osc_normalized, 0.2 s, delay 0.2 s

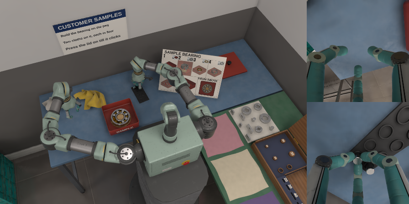R 633 -35 27, 1 0 -100, -35 94 -1, 14, tips 0 -16 145, 13 7 145, -12 7 145. L 485 438 165, 0 0 -100, 12 -99 0, 45, tips 0 30 147, 27 -15 146, -26 -15 147. Base. Camera -448 269 1560, 50 -19 -84, -35 -94 1

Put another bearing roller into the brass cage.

[0.000, 0.001, 0.052, 0.000, 0.000, 0.000, 1.00, 0.000, 0.000, 0.000, 0.000, 0.000, 0.000, 0.000, 0.000, 0.000, 0.000, 0.000, 0.000, 0.000, 0.000, 0.000, 0.38, 0.000, 0.000, 0.000, 0.000, 0.000, 0.000, 0.000, 0.000, 0.000, 0.000, 0.000, 0.000]
